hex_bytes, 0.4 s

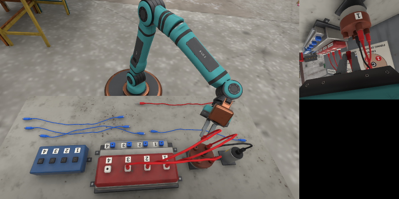R 274 548 224, -48 44 -76, 85 0 -53, 14. Base. Camera 720, 6 81 59, 100 -8 0

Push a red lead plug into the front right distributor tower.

7E280389E7FE7EE7F5FF7800800800
